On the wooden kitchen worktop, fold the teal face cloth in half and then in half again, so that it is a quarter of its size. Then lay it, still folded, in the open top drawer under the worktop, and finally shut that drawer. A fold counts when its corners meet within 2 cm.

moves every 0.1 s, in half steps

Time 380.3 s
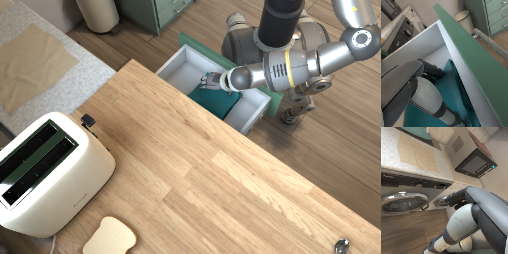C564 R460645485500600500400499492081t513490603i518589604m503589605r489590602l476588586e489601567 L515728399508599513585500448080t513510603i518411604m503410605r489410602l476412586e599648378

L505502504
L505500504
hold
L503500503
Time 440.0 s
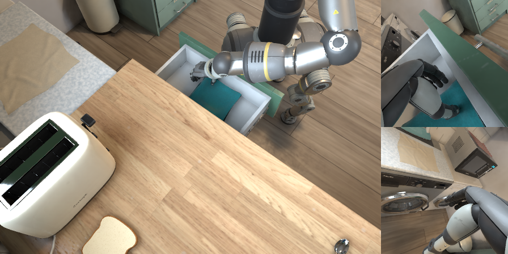C564 R460645485500600500400500492081t513490603i518589604m503589605r489590602l476588586e489601567 L505728409508600500576494435043t512489604i518433605m504433605r489433602l477431592e586649376

L504504498t501494500i500503500m500501500r500506500l500505500
L507502498t500499500i500501500r500501500l499500500
L505500497t500499500m499500500r500502500l500502500
L507500495t500495500i500503500m500502500r500503500l500504500e500488494
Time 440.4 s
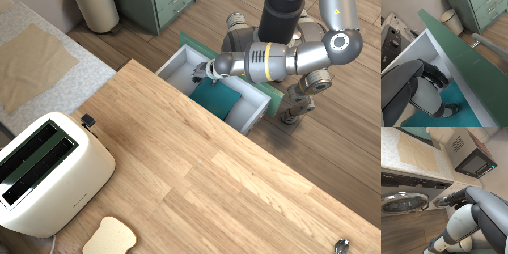C564 R460645485500600500400499492081t513490603i518589604m503589605r489590602l476588586e489601567 L506728408508600500576494435039t512486604i518435605m503433605r489436602l477434592e586649376

L505498494502500501500t500499500i500502500m500501500r500501500l500500499
L504498495503500503500t500497500i500505500m500504500r500502500l500502500
L504498495506500505500i500503500m500505500l500502500
L507498495506500508500t500497500i500504500r500503500l500504500
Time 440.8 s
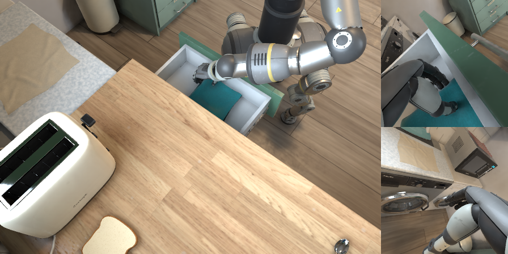C564 R460645485500600500400500492081t513490603i518589604m503589605r489590602l476588586e489601567 L507728407506600502576497435032t513483604i518439605m503437605r489438602l477436592e587646375

L508498494508498509500t500499500i500501500m500499500r500503500l500504500
L507498495508498509500t500494499i500504499m500501500r500505500l500505500
L507500495508500509500t501488497i500507498m500503499r500505500
L504500498505500507500t501486496i500508498m500505499l500503500
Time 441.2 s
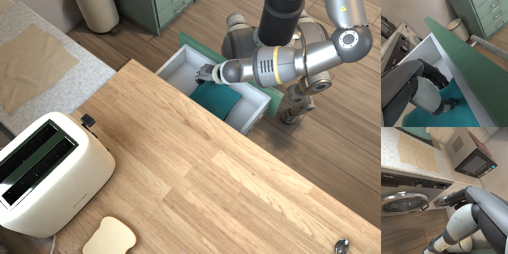C564 R460645485500600500400500492081t513490603i518589604m503589605r489590602l476588586e489601567 L508728406499600508576506436019t513474603i518445604m503440605r489444602l477442592e591646375

L501500498t501489497i500506499l500502500
Lt501493499i500504500m500503500r500502500l500503500
Lr500502500
Lt500498500i500502500m500502500r500503500l500503500
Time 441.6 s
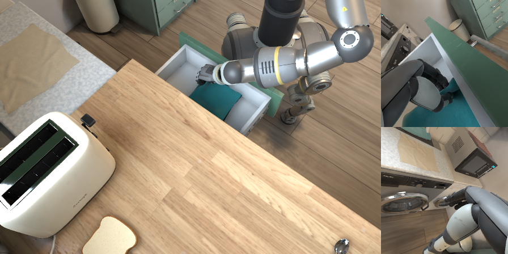C564 R460645485500600500400499492081t513490603i518589604m503589605r489590602l476588586e489602567 L508727406498600509576507436007t514466602i518449604m503444604r489446602l477445592e591646375

Lt499501500m500502500r500503500l500503500
Lt499503501i500501500r500503500l500503500
Lt499504502i500500501
Lt499504502i500499501m500500501
Lr500502500l500501500
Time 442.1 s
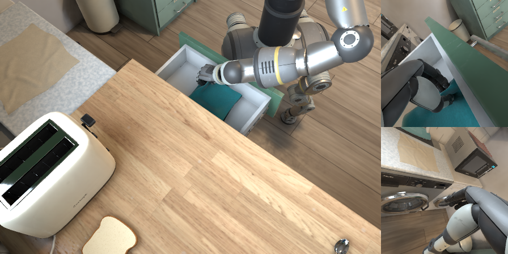C564 R460645485500600500400499492081t513490603i518589604m503589605r489590602l476588586e489601567 L508727406498600509576507436010t513470603i518449605m503445604r489450602l477448592e591646375

Ll500502500
Lm500501500r500502500
Lt500502500r500501500
L501502498t500503500i500499500r500498500l499498500
Lt500501501m500503500r500497500l500497500
L504502498t500497500i500501500m500501500r501500500l499500500
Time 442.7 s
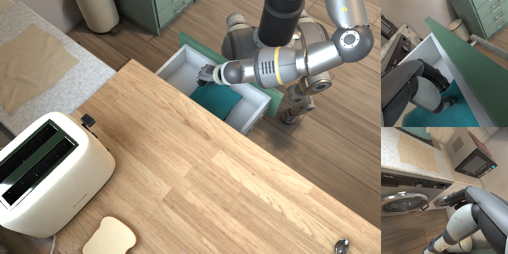C564 R460645485500600500400499492081t513490603i518589604m503589605r489590602l476588586e489601567 L508728406498600508576507436013t513473604i518448605m503446605r489450602l477448592e591646375

Lt501491498i500505499m500502499r500502500l500502500
L501500498t501486496i500508498m500503499r500503500l500503500
L501500498t501488496
Lr500502500l500502500
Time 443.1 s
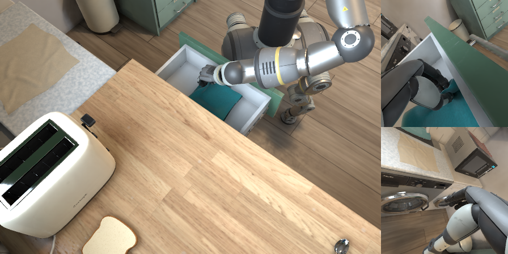C564 R460645485500600500400499492081t513490603i518589604m503589605r489590602l476588586e489601567 L509728406498600509576507436003t513466603i518451605m503449604r489452602l477451592e592646375

Li499507498m500502499r500502500l500502500
Lt501491496
hold
Lm500502500r500501500
hold
L498498499
L500496497l500501500
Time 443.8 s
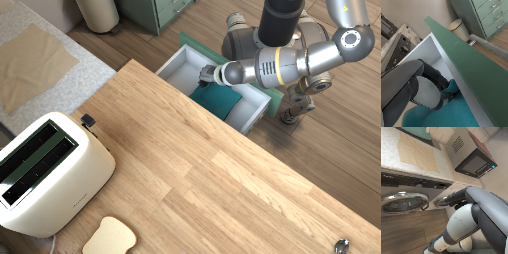C564 R460645485500600500400499492081t513490603i518589604m503589605r489590602l476588586e489601567 L509727406498600509576507436002t513466603i517451605m503451604r489454602l477452592e592646375

L500492494i500507498
L500486494t501490497
L499482492
L498478490r500501500
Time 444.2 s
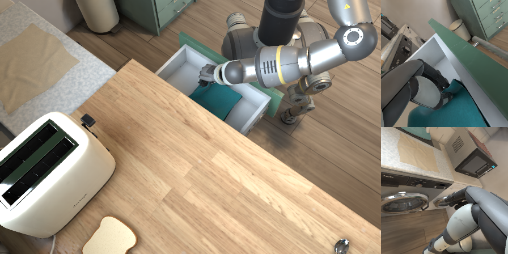C564 R460645485500600500400499492081t513490603i518589604m503589605r489590602l476588586e489601567 L509724404498600508576507436002t513465603i518451605m503451604r489454602l477453592e592643374

L496476489t501489496i499508497m500502499l500501500e495474491
L497474487i499509497m500503499r500502500e495472491
L496474486e496476492
L496478489e498482493
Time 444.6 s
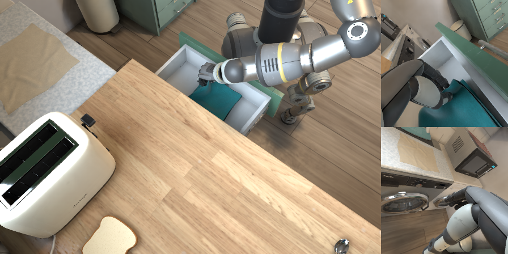C564 R460645485500600500400500492081t513490603i518589604m503589605r489590602l476588586e489601567 L508719401498600508576507436001t513465603i517451605m503452604r489456602l477454592e591638372

L493482489e498486496
L494486492e497490497
L497490495e498494499
Le498500499
